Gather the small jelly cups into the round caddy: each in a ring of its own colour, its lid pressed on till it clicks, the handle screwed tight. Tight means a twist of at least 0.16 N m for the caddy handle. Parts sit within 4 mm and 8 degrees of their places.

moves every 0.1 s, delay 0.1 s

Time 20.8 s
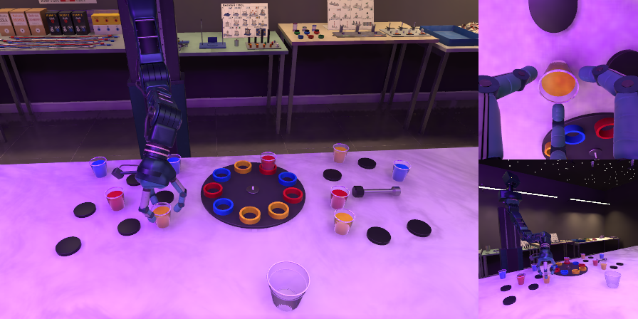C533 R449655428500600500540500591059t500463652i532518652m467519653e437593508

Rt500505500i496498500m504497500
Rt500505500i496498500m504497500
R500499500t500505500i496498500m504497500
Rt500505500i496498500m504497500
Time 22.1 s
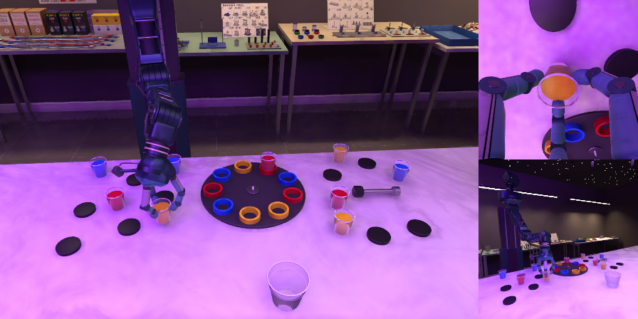C533 R450651429500600500540500592043t500470652i526515652m474515652e437594508

R524482527500494500500
R531491535501492501500
R534497539501490501500
R534499539500489500500
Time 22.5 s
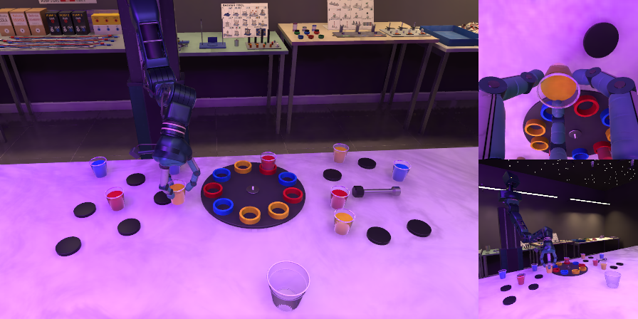C533 R461645441500600499531501595043t500470652i526515652m474515652e440599516

R533501539501489500500
R533501539501489500500
R533500538501489500500
R533500539501488500500
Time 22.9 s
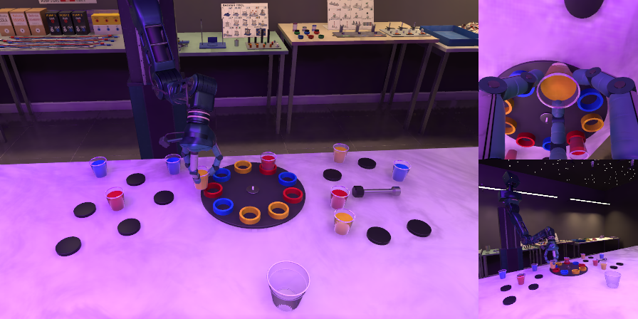C533 R477645460499600499513501599043t500470652i526515652m474515652e444606530

R534500539500488499500
R534500539500488499500
R533500538501487500500
R532500538501487500500
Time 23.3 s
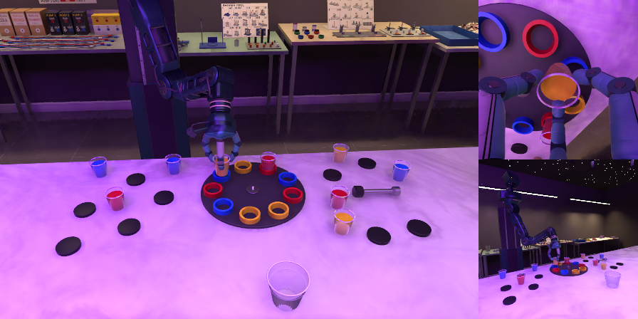C533 R490645475500600499496501600043t500470652i526515652m474515652e445608537

R530500535501488500500
R527500530501490500500
R520500523501492499500
R513500515500495499500i487491495m512492495
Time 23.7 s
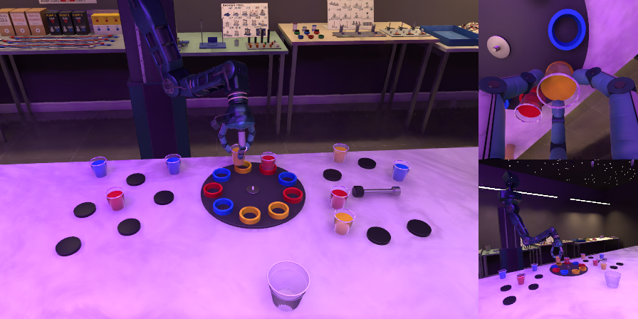C533 R503645490500600500478500598043t500470652i526515652m474515652e449609543

R506500508i488491495
R502500502501499500500i488491494
R500500500i487491494
Ri488491495
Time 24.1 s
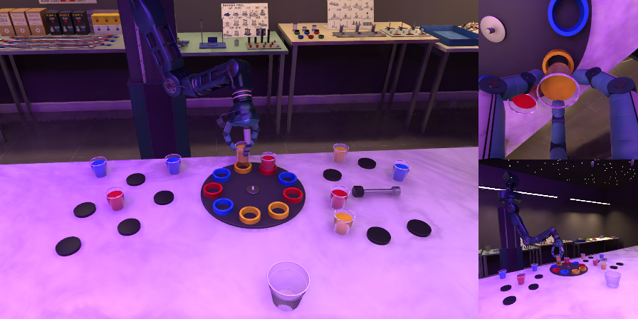C533 R505645492500600500476500597043t500470652i526515652m474515652e449609544

R500501500i488491495
R500510500i488491495m512492495
R500519500i488491495m512492495
R500521499i488491495m512492495
